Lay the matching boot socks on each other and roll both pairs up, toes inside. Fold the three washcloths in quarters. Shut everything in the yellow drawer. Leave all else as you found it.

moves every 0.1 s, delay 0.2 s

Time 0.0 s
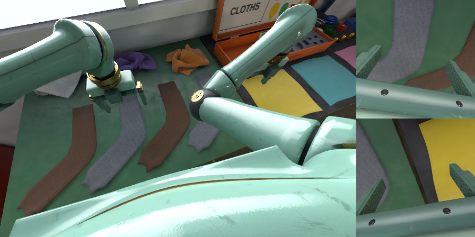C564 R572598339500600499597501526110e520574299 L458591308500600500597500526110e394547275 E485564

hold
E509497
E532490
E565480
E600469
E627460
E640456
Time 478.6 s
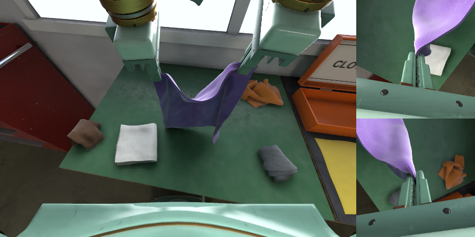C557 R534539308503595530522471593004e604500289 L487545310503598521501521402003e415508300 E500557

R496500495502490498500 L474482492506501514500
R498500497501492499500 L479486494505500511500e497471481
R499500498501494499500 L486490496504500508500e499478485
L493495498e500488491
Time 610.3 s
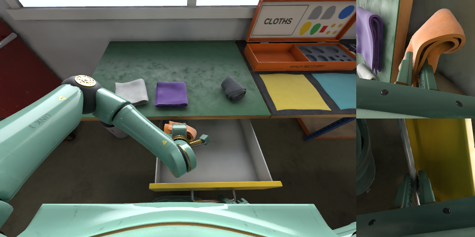C557 R541642253463574556498439579012e627575239 L502618317499565576500576435012e443555305 E500557

hold
hold
hold
hold
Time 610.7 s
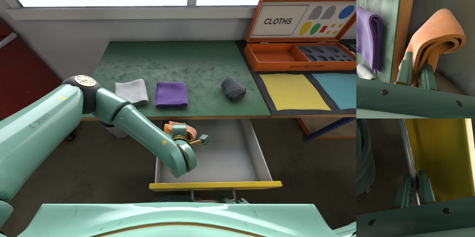C557 R541642253463574556498439579012e627575239 L502618317499565576500576435012e443555305 E500557

hold
hold
hold
hold
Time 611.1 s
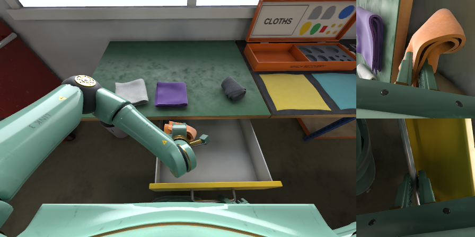C557 R541642253463574556498439579012e627575239 L502618317499565576500576435012e443555305 E500557

hold
hold
hold
hold
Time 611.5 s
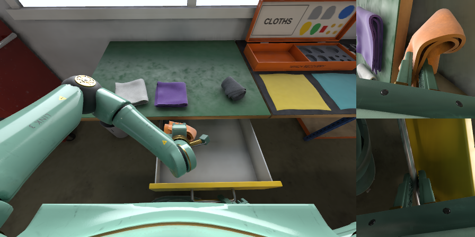C557 R541642253463574556498439579012e627575239 L502618317499565576500576435012e443555305 E500557

hold
hold
hold
hold
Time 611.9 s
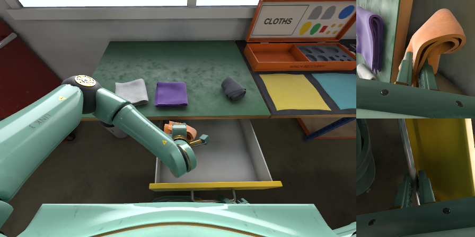C557 R541642253463574556498439579012e627575239 L502618317499565576500576435012e443555305 E500557

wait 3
L499504501
L499509502
L500514502
L500517501
L500517498
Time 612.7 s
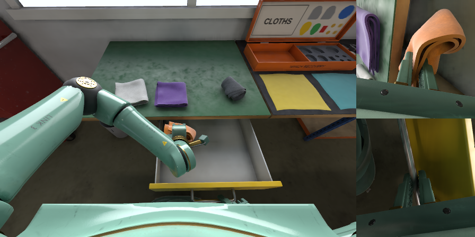C557 R541642253463574556498439579012e627575239 L501621317498565576500576435012e443556305 E500557

L500514493501500499500
L500511487e506509496
L500509483
L500508482
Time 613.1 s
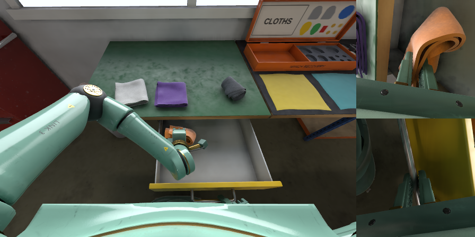C557 R541642253463574556498439579012e627575239 L502628316499564577501577436012e444560303 E500557

L499510482499500500500
L499512483497500500500
L499514484495500500500
L499515485493500500500
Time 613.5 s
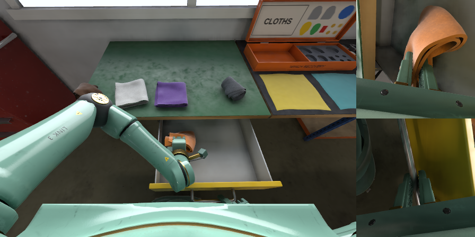C557 R541642253462574556498439579012e627575239 L502632308499565576501576435012e446565301 E500557

L499516486493500500500
L499513489494500500500
L500509491495500500500
L500504495
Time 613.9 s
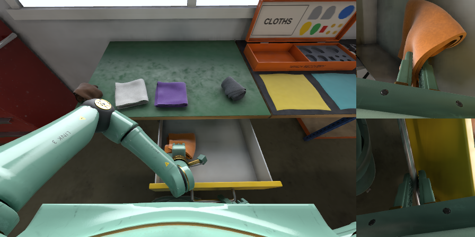C557 R541642253462574556498439579012e627575239 L501639303499572570501570428012e446568299 E500557

hold
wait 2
L500499500499500500500
L499500499498500500500
L499502499495500501500e502494503
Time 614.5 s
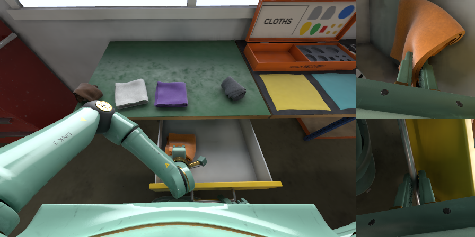C557 R541642253462574556498439579012e627575239 L501641301499574567500567426012e446569298 E500557

L500505498492500503500
L500508497487500505500
L500510497484499505500
L500512497483499504500
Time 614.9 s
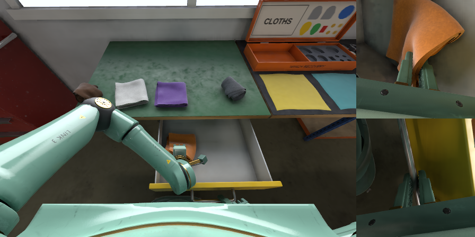C557 R541642253462574556498439579012e627574239 L501642300496579561498561421012e447568299 E500557

L501513496484499503500
L501511497487499502500
L501508498491500501500
hold
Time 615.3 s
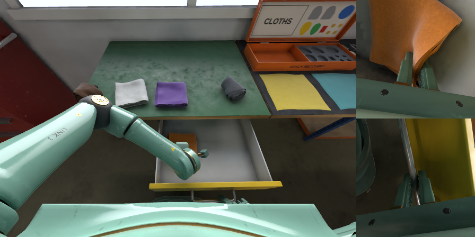C557 R541642253462574556498439579012e627574239 L502647299491590542497542409011e446566300 E500557

L500501499498500500500
hold
hold
hold
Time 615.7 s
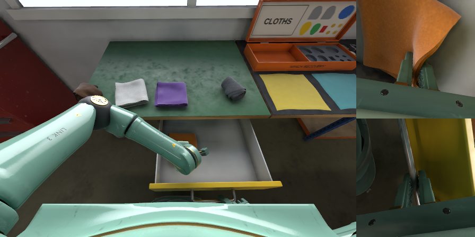C557 R541642253462574556498439579012e627574239 L502649299490593536497536407011e446567300 E500557

hold
L499500499
L498501499
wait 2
L500499497497500501515
L500499494496499501529
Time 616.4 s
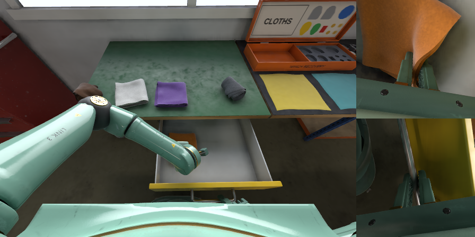C557 R541642253462574556498439579012e627575239 L502649299490593536497536407011e445567300 E500557

L501499493495499501500
L500500493494500500512
L500499494494500500500
L500499494494499500513
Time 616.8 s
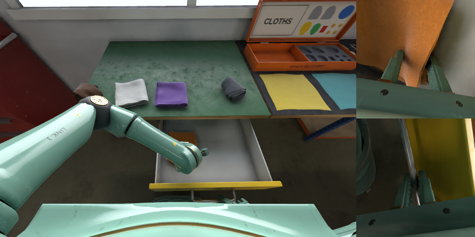C557 R541642253462574556498439579012e627574239 L502649296489594531497531405052e446567300 E500557

L501499494494499500500
L500499494493499500513
L500498494493499500500
L500496495494499500500
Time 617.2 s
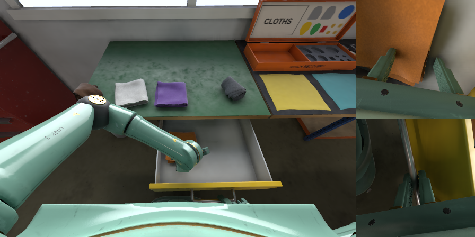C557 R541642253462574556498439579012e627574239 L502649294489597522498522403078e445566300 E500557

L500492496496500499500
L500485498497500498503
L500477500497500497500
L500472501497500497500
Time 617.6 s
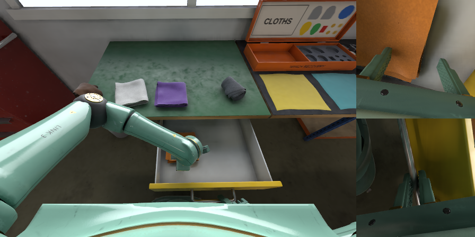C557 R541642253462574556498439579012e627574239 L502646292489598515499515401082e444565301 E500557

L500476501497500498500
L500483501498500498500
R497499499 L500491500
hold
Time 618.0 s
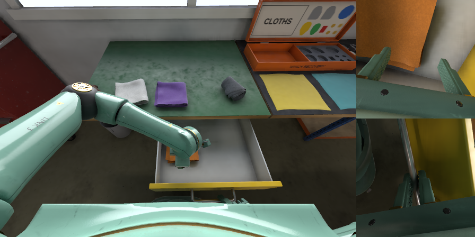C557 R541642253462574556498439579012e627574239 L503636293493599511499511401082e440559303 E500557

hold
hold
R500500500500500500500
hold
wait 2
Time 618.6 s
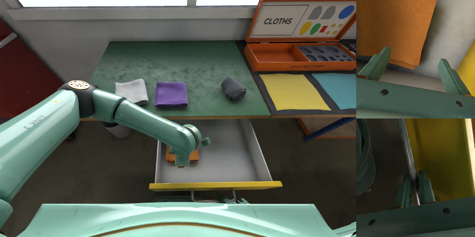C557 R541642253462574556498439579012e627574239 L503635293494599510500510401082e439558304 E500557

R499500500500500500515
R499500500500500500514
R500499500
hold
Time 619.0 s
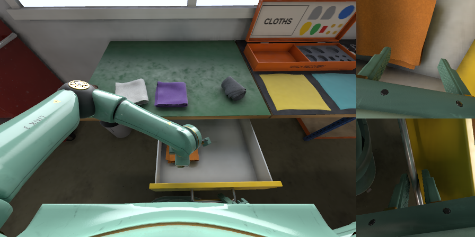C557 R541642253462574556498439579027e627574240 L503635293494599510500510401082e439558304 E500557

R501498498500500501500
R502496495500500503500
R505492491499499504500
R509490487499499504500
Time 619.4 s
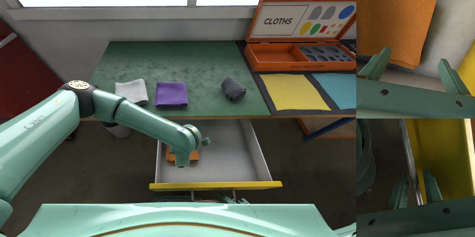C557 R541642253461574556499439579026e627574239 L503635293494599510500510401082e439558304 E500557

R511489486500498504500
R509491487
R506494492500498502500
R502497496500499501500
